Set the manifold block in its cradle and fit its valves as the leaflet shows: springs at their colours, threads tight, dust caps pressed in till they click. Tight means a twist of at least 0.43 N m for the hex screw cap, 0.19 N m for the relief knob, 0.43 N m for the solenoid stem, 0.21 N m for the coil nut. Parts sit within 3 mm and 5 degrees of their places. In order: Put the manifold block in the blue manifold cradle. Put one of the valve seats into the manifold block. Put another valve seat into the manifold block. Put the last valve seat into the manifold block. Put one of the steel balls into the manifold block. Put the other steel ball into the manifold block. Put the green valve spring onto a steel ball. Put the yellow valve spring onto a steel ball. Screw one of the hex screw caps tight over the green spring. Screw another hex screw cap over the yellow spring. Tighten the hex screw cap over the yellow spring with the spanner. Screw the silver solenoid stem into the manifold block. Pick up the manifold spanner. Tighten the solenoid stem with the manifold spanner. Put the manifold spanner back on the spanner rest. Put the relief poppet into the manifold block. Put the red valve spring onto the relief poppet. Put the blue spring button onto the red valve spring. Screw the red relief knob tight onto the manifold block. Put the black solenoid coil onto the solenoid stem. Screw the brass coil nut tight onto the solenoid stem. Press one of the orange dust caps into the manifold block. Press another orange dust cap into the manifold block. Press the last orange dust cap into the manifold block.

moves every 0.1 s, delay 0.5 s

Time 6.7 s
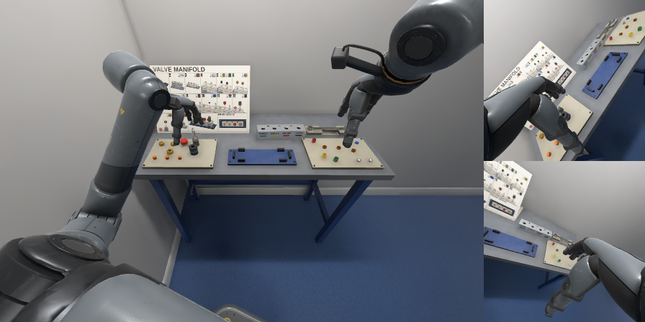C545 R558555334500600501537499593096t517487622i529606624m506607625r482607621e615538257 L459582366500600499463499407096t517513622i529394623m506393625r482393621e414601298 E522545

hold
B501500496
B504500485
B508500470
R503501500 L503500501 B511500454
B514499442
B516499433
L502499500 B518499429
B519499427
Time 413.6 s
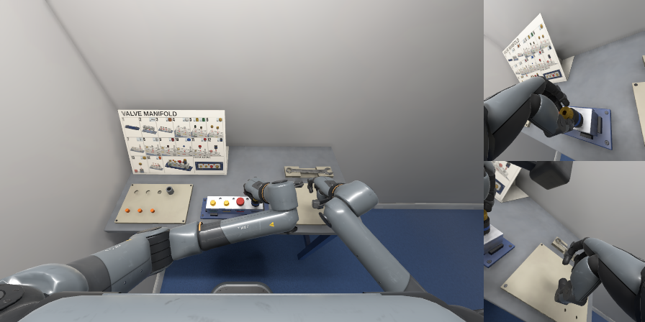C552 R567651328500600500499500600016t517524607i526569609m506544575r487540566e599608219 L515658331500600500561500421025t517474624i525432624m506432625r487460567e447614275 E500552

L499500500500525500500t500495499i500502500r500500497e471496507
L499500500500545500500t500494499i500502500r500500497
L499500500500554500500t500493498m500505498r500500497e442482514
L499500500500555500500t500491498i500503499m500505498r500500497
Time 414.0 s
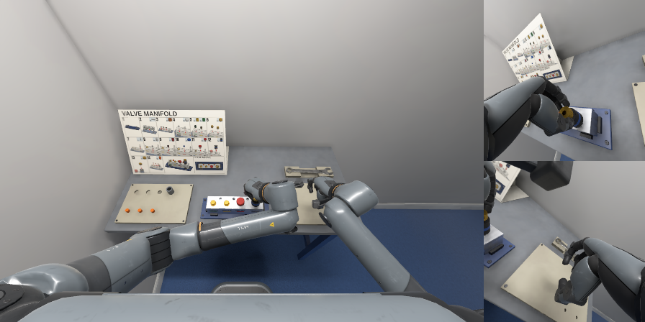C552 R567651328500600500499500600016t517524607i526569609m506544575r487540566e599608219 L515658331500600500561500421022t517472623i525434624m506433624r487460567e448614275 E500552

L499500500500555500500t500490497m500506498r500500497e448469517
L499500500499556499500t500489497i500503499r500500497
L498500500499556499500e465455524
L498500500499554499500r500499498
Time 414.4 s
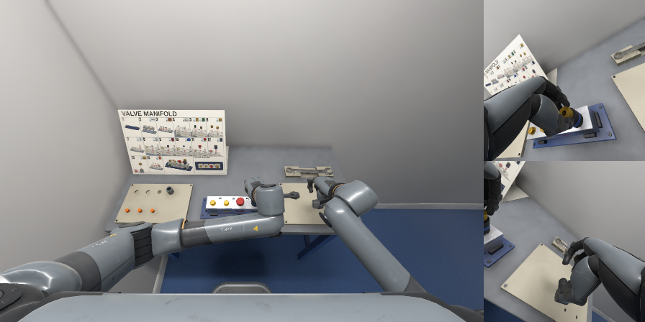C552 R567651328500600500499500600016t517524607i526569609m506544575r487540566e599608219 L515658331499600500520500402020t517471623i525435624m506434625r487460563e436613277 E500552

L499501501499548500500
L499501501499543500500
L499500500499539499500r500499499
L499500502499533499500e521450530
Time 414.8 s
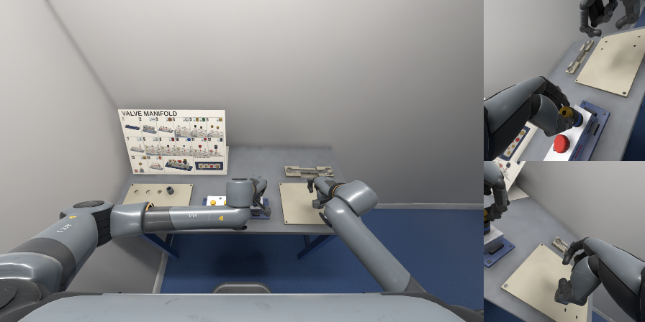C552 R567650328500600500499500600016t517524607i526569609m506544575r487540566e599608219 L514658330499600500442500419019t517471623i525435624m506434624r487460559e416600285 E500552

L499501502500529500500e523468521
L499500502500528501500e519491511
L499500502500531501500
L499501502499538501500
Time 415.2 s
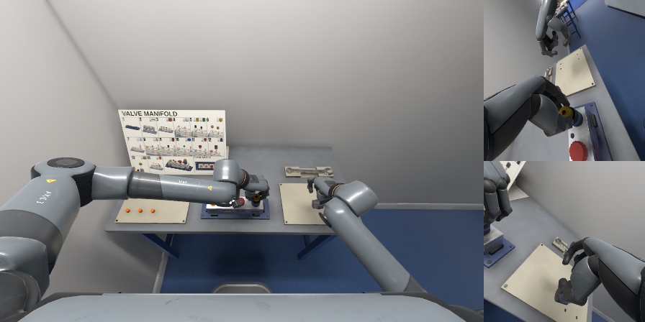C552 R567651328500600500499500600016t517524607i526569609m506544575r487540566e599608219 L514658330499600500403500475019t517471623i525435624m506434624r487459557e411578298 E500552

L499500502499544500500
L500500501499549500500
L500501501500553501500t499491498i500505499r500499500
L500500501500555501500e557504506
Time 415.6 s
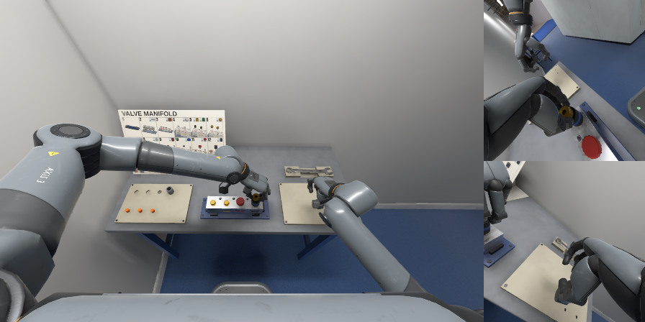C551 R567651328500600500499500600016t517524607i526569609m506544575r487540566e599608220 L513658331500600501401500514019t517470623i525434624m506434624r487458557e419565308 E500552

L500500501500556501500
L501501501500556501500
L501501500500555501500e551497495
L501500500500555502500
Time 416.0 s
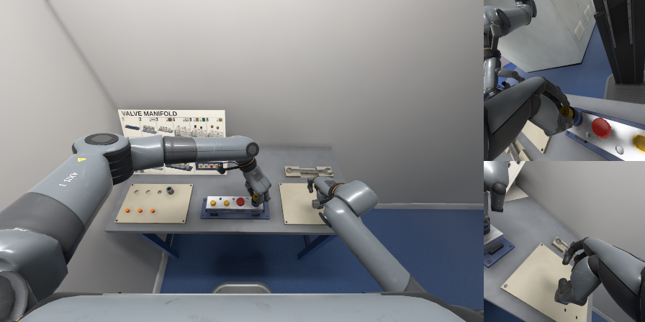C552 R567651328500600500499500600016t517524607i526569609m506544575r487540566e599608219 L513658331501600500428500569019t517470623i525434624m506434625r487458557e430572309 E500552

L501500499501556502500
L501501499501556501500e520493497
L501501499501554501500
L501500498500535501500
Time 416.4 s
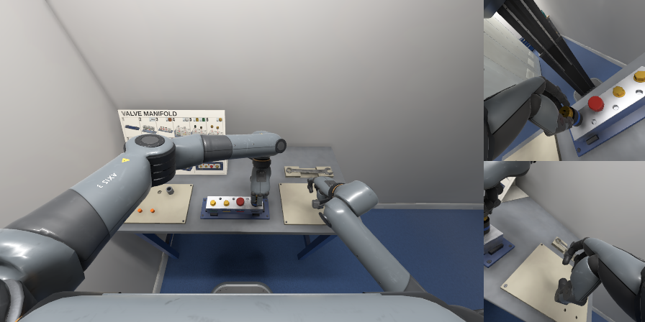C552 R567651328500600500499500600016t517524607i526569609m506544575r487540566e599608219 L513658332501600500512500599019t517471623i525435624m506434625r486457557e453573310 E500552

L500500498500514501500
hold
hold
L500499499t500492497i500502499m500505498
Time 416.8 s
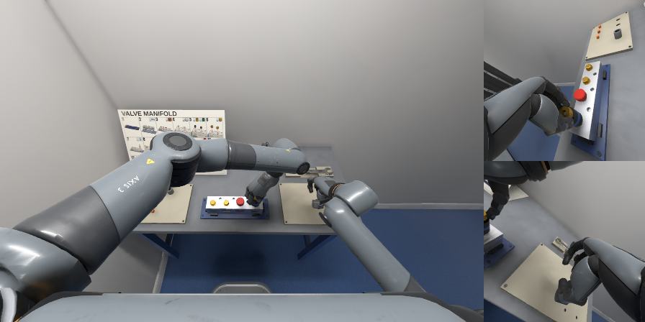C552 R567651328500600500499500600016t517524607i526569609m506544575r487540566e599608219 L514658332501600500574500567019t517471623i525435624m506434625r486457557e466570308 E500552

L500498499t500497499i500501500m500502499
L500498499t500501500i500499500m500499500
L500498499i500499500m500499500
Lt500501500i500498500m500498500
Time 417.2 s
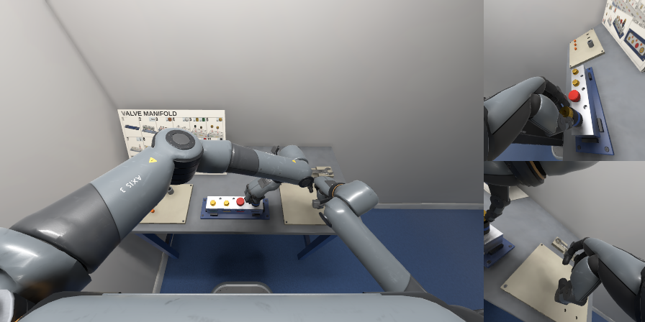C552 R567650328500600500499500600016t517524607i526569609m506544575r487540566e599608219 L514658331500600500591500540019t517471623i525435624m506434624r486457557e467569308 E500552

L500499499500496500500t500502500i500498500m500498500
L499500500500477500500t500505500i500495500m500495500r500500501
L499500501500457499500t500505500r500501505e495507499
L498500501500447499500r500501505
L498500501500445500500r500501505
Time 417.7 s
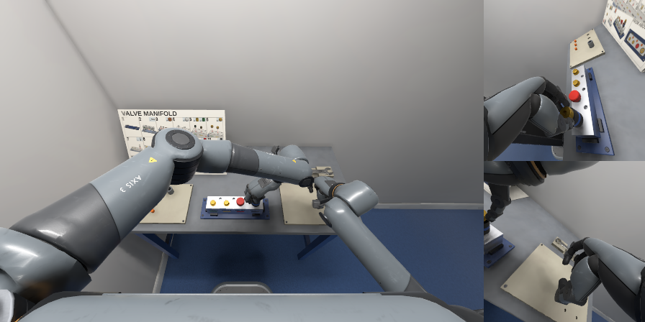C552 R567650328500600500499500600016t517524607i526569609m506544575r487540566e599607219 L514657331500600500591500540023t517473623i525434624m506433625r486457557e467568308 E500552

L498500500500445500500i500499501r500501505e468504506
L498500500500445499500r500501504
L499500500500444499500r500501503e450500505
L499499499499444499500
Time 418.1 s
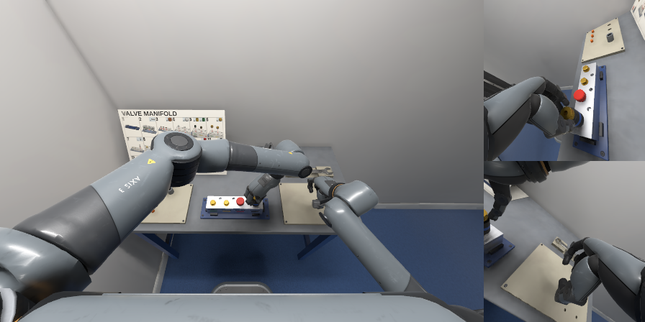C552 R567650328500600500499500600016t517524607i526569609m506544575r487540566e599608219 L514657332500600500573500568031t517477623i526429624m506429625r487457559e466571308 E500552

L499499499499445499500e444497497
L500500499500445499500
L500500499501447499500e452489493
L500500498501451499500e464480496
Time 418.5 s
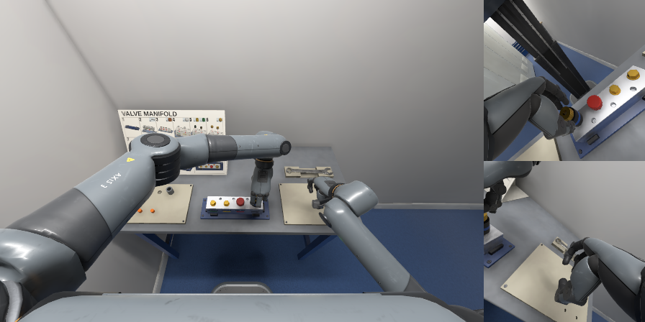C552 R567651328500600500499500600016t517524607i526569609m506544575r487540566e599608219 L513658331499600501500499600034t517479623i526428625m506428625r487459565e453573310 E500552

L501499498500459498500e478473500
L501499498500469498500
L501500499500475499500e495481502
L501500498500477499500
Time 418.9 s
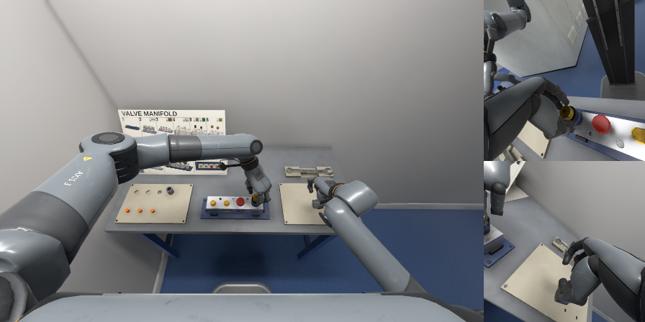C552 R567651328500600500499500600016t517524607i526569609m506544575r487540566e599608219 L513658332499600500426499568034t517479623i526428625m506428625r487460567e431571309 E500552

L502500497500475499500
L501501496500469499500
L499500499501464499500
L499499500501458500500
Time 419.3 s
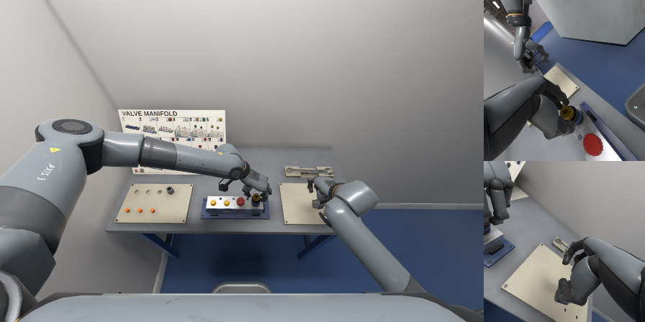C552 R567650328500600500499500600016t517524607i526569609m506544575r487540566e599608219 L513658332499600500401499512034t517479623i526428625m506428625r487460567e420562309 E500552

L501499501501451500500
L502500501501446500500e516553470
L502500500501445500500
L502500500501444500500e540539481
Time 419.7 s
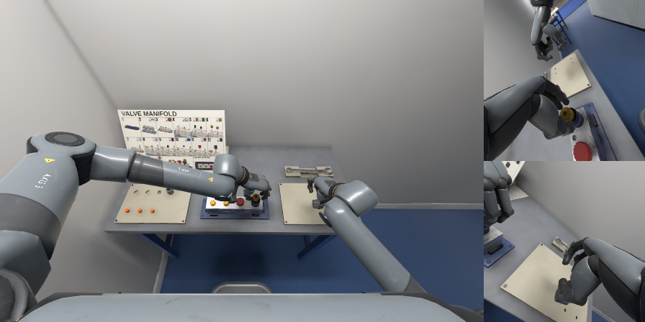C552 R567651328500600500499500600016t517524607i526569609m506544575r487540566e599608219 L514658330499600499404499474034t517479623i526428625m506428625r487460567e413571303 E500552

L501500500501444501500
L501500500500444501500
L501500500500445501500e559521486
L501500499500453501500
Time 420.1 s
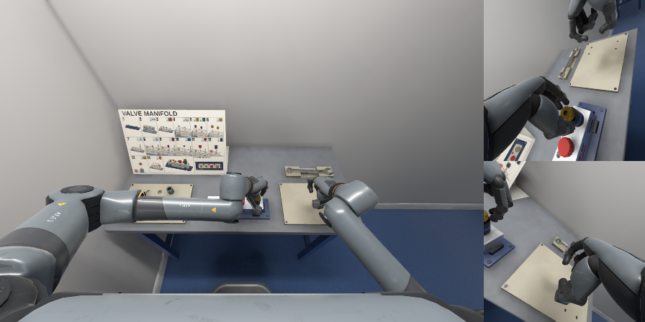C552 R567650328500600500499500600016t517524607i526569609m506544575r487540566e599608219 L514657331500600499443499418034t517479623i526428625m506428625r487460567e413594289 E500552

L501500498500474501500
hold
hold
hold
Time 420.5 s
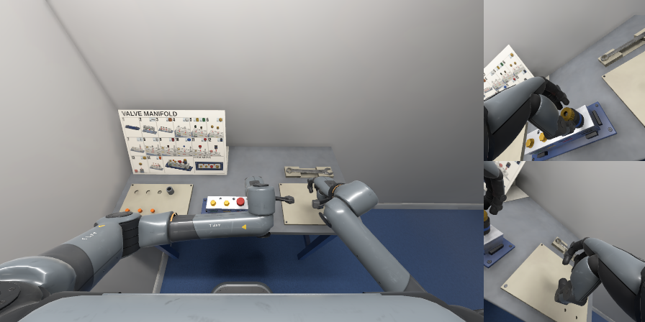C552 R567651328500600500499500600016t517524607i526569609m506544575r487540566e599608219 L515657331501600500522499403034t517479623i526428625m506428625r487460567e432610281 E500552

hold
hold
L502501500
hold
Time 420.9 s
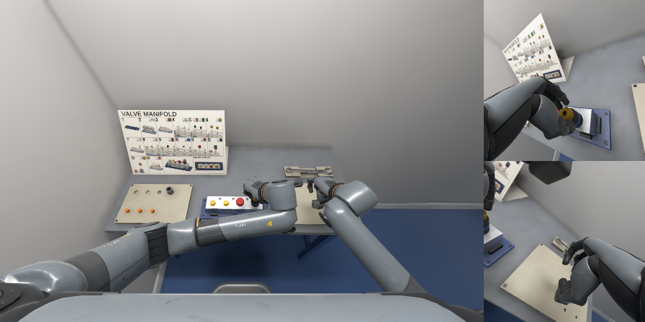C552 R567651328500600500499500600016t517524607i526569609m506544575r487540566e599608219 L514657331501600500562500421034t517479623i526428625m506428625r487460567e445613277 E500552

L500500500
hold
hold
L500501500t500499500i500503500m500502500
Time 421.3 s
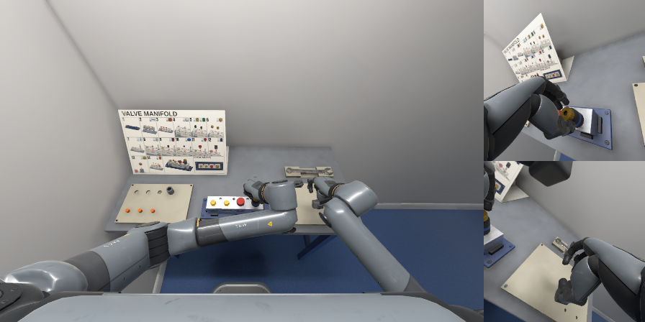C552 R567651328500600500499500600016t517524607i526569609m506544575r487540566e599608219 L515657331500600500561500421034t517479623i526428625m506428625r487460567e446613277 E500552

L500502500t500495500i499507500m500505500
L500502500m500505500
Lt500496500i499506499m500505500
Lt500496500m500505500
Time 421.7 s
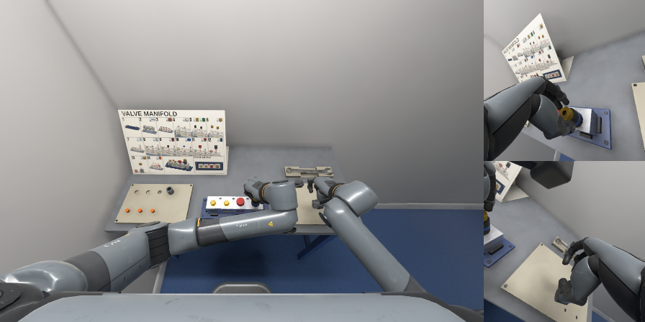C552 R567651328500600500499500600016t517524607i526569609m506544575r487540566e599608219 L515658331500600500561500421034t517479623i526428625m506428625r487460567e446613278 E500552

Li500502500m500500499
Lt500499500i500501500m500501499
L500500499500504500500t500497499i500503499m500504499r500500499
L500500499500523500500t500492498i500506498m500507498r500500497e475495508
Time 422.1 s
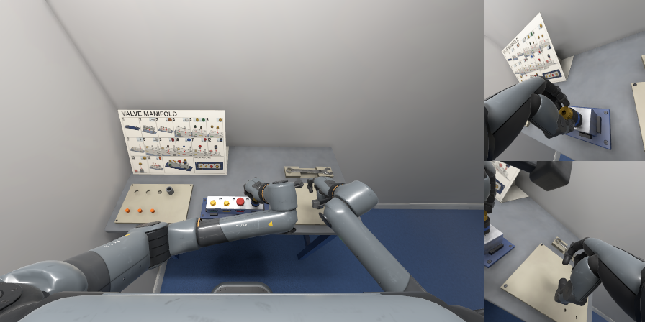C552 R567651328500600500499500600016t517524607i526569609m506544575r487540566e599608219 L515658331500600500561500421026t517475623i525433625m506432625r487460567e446613277 E500552

L500500499500543500500
L499500499500553500500r500500497e445480515
L499500499500555500500t501492498r500500497
L499500499500555500500t501491498i500505499r500500497e450468516
